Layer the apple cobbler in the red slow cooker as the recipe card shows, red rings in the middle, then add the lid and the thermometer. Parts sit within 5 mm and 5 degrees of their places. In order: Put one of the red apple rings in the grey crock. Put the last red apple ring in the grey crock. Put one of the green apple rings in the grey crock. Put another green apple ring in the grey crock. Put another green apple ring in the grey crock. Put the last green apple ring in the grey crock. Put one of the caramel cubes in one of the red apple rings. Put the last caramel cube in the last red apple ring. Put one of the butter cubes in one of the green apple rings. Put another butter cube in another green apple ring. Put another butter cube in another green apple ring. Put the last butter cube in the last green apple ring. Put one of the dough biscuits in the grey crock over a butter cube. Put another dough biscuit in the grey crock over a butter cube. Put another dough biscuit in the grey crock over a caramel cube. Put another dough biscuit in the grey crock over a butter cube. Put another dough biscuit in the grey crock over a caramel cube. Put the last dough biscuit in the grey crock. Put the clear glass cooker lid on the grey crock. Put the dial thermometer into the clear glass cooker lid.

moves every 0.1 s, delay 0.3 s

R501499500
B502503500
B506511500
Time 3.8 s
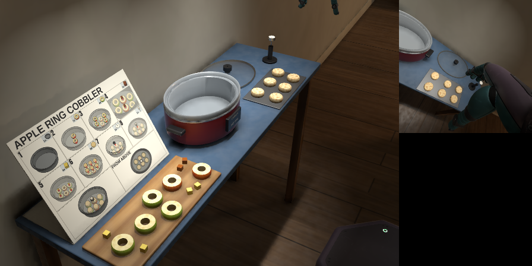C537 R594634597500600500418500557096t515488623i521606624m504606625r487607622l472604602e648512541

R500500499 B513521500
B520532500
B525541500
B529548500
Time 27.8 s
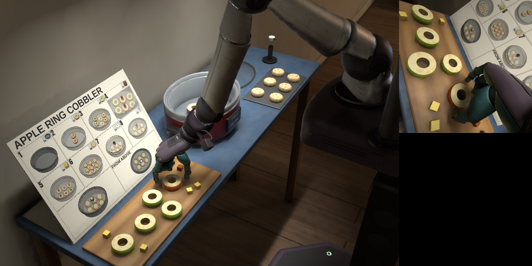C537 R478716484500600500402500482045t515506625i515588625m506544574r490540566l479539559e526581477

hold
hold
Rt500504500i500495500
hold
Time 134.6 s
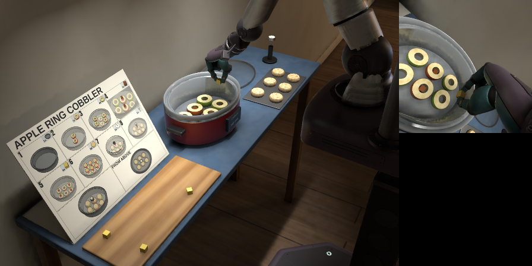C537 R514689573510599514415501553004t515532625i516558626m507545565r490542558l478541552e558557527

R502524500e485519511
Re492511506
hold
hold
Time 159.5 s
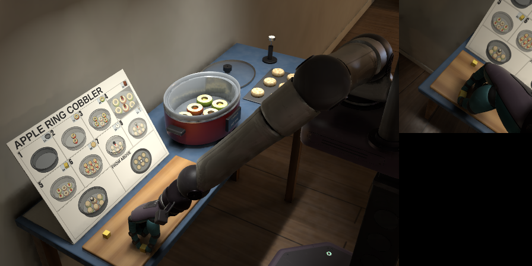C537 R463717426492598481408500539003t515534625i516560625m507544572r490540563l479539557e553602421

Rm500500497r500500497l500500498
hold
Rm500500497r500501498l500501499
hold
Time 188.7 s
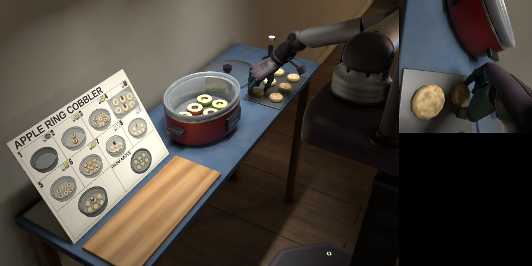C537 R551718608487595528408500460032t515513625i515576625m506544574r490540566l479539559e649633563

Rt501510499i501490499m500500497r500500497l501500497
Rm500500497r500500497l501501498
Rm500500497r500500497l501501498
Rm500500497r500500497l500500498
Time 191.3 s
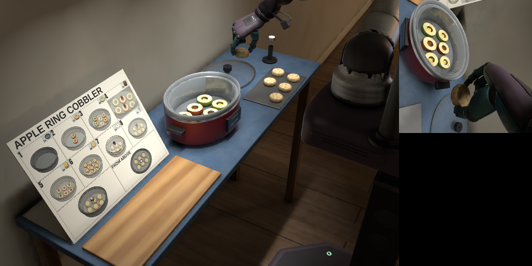C537 R530671596491595529405501468030t515515625i515575626m506545563r490542556l478542551e636592564

R448513469501505501500
R454525471501504500500
R468539478
R482549486
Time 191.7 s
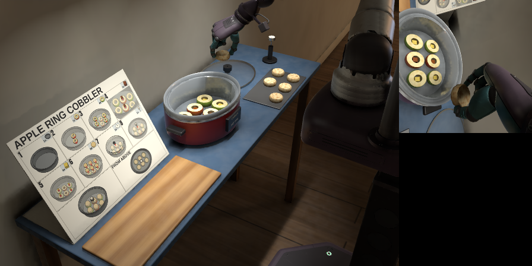C537 R512671588492595529404500474030t515515625i515575626m506545563r490542556l478542551e617581565

R494553493
R499552497500500501500
R500545498
R500537498
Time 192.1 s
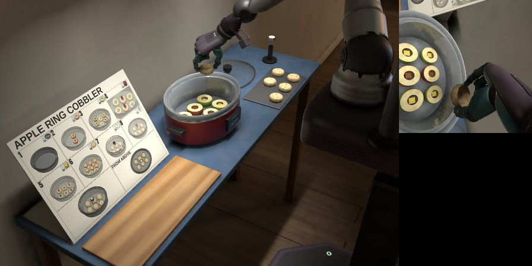C537 R502683581493595530403501476030t515515625i515575626m506545563r490542556l478542551e599578565

R500524498
hold
hold
hold
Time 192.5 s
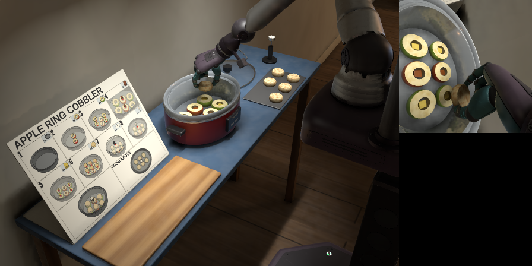C537 R502697581493595530403500476030t515515625i515575626m506545563r490542556l478542551e590582567

hold
hold
hold
hold
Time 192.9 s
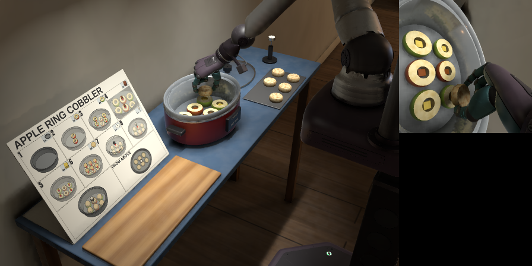C537 R502699581493595530403500476030t515515625i515575626m506545563r490542556l478542551e588582566

R501500500
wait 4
R500501499
R499504499
R499506500
R499507501
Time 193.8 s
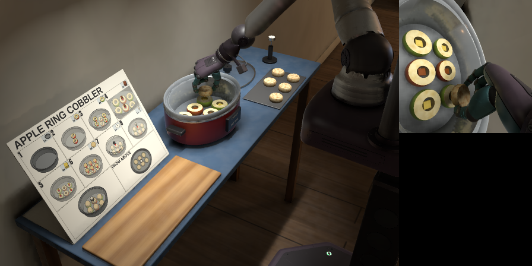C537 R502699581493595530403500476030t515515625i515575626m506545562r490542556l478542551e589582567

R499507501
R500507500
R500507499
R501507499
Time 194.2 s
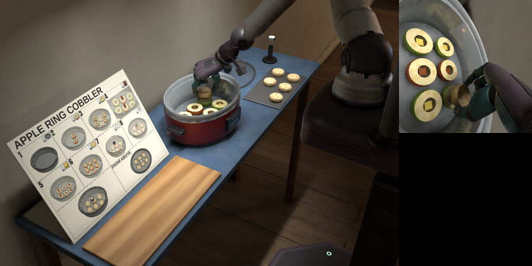C537 R501702581493595530403500476030t515515625i515575626m506545563r490542556l478542551e587583567

R500506499
R500504500
R500503500
R500503500
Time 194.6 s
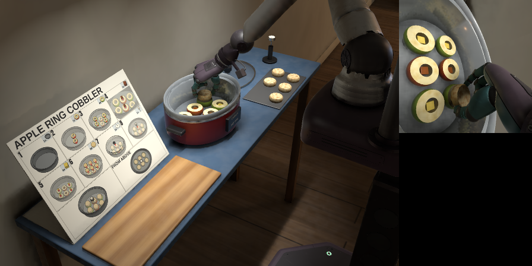C537 R501704581493595530403500476030t515515625i515575626m506545563r490542556l478542551e585584567

R500503500
R500503500
R501503500
R501503499
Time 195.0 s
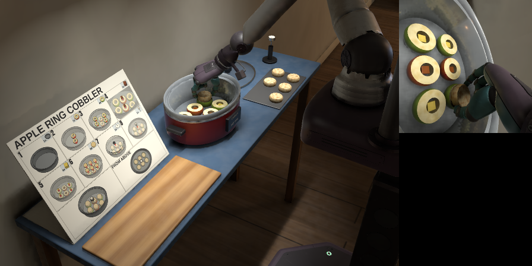C537 R501705581493595530403500476030t515515625i515575626m506545563r490542556l478542551e584585567

R501499499
hold
hold
hold
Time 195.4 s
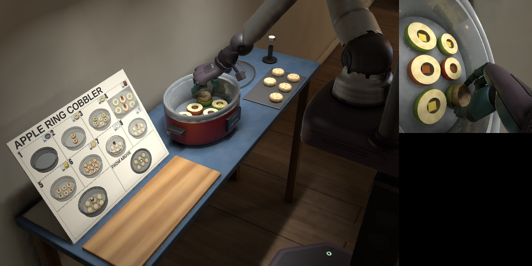C537 R501706581492595530403500476030t515515625i515575626m506545563r490542556l478542551e584585568

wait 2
Rt501506499i501494499
Rt500501500i500499500
Rt500498500i500502500
Rt500496500i500504500
Rt500493500i500509500m500500502r500499501l500499501
Rt500495500m500499506r500499502l500498504
Rt500499500i500504500m500498507r500499506l500499503
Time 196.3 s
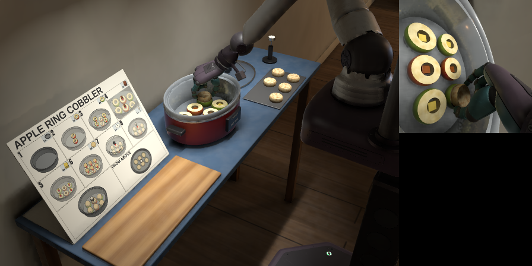C537 R501705581493595530403500476033t515513625i515577626m506545563r490542556l478542551e584585567

Rm500499507l501499505
Rm500500506
Rr500500502l501499504
Rr500500502l500500502
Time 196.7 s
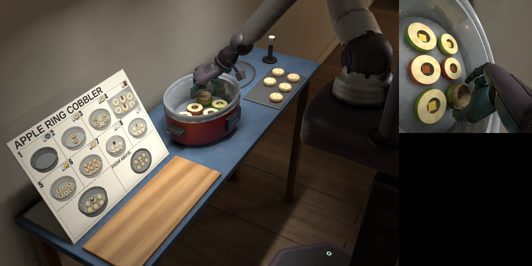C537 R501705581493595530403500476040t515509625i515584626m506543570r490541561l478540555e584585567

Rr500500502l500500502
Rr500500502
Rr500500502
hold
R501496499
R501486499
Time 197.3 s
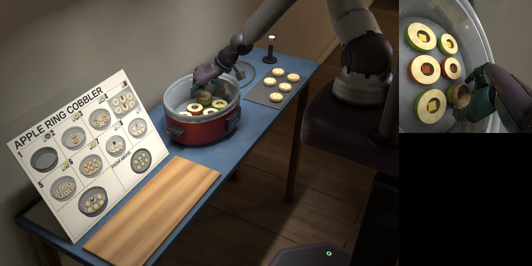C537 R501705581493595530403500476039t515509625i515584626m506543574r490541566l479539560e584585567

R502473499
R504459499
R506449500499501500500
R508443502498501499500
R514443505497502499500
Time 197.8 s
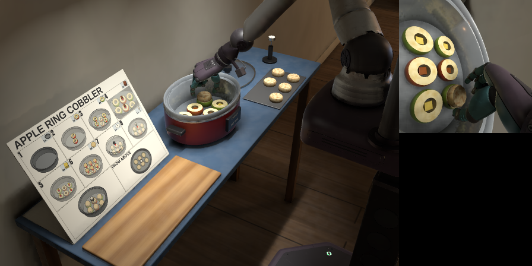C537 R501699581493595530403500476039t515509625i515584626m506543574r490541566l479539560e589582567

R524446508495502499500
R536454511494503499500
R547466513492504499500
R556477514491504498500
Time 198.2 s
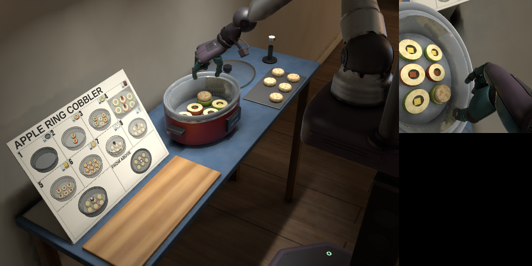C537 R505682582494596528402500478039t515509625i515584626m506543574r490541566l479539560e605580566

R560486515490504498500
R563492516490504498500
R564498516490504499500
R564502515491504499500e554525484
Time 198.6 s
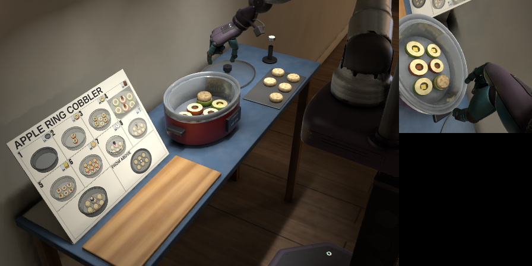C537 R521673587497598519402500482039t515509625i515584626m506543574r490541566l479539560e626583564

R563507515491504499500e549526484
R560511516491504499500e543526484
R557519515492504499500e536526486
R553527514493504499500e530528488
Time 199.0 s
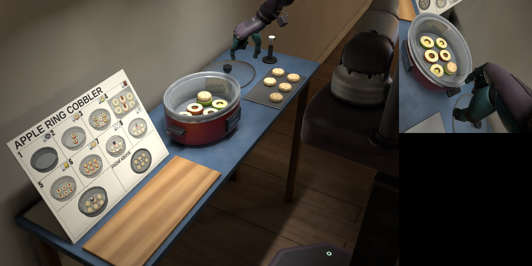C537 R540673591498600510401499487039t515509625i515584626m506543574r490541566l479539560e643591559

R547537513495504499500e525530492
R540546511496503499500e519533496
R531552508498502499500e514534500
R522556504e508534503
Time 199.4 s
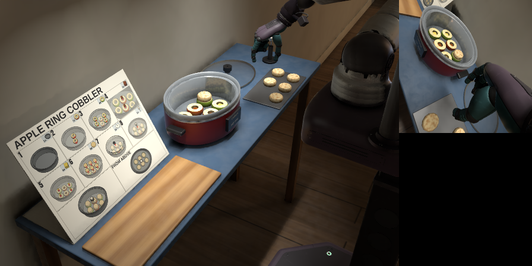C537 R558681596499600502400499491039t515509625i515584626m506543574r490541566l479539560e654600555

R514554503500501499500e504533505
R509550502
R505542501
R503532500
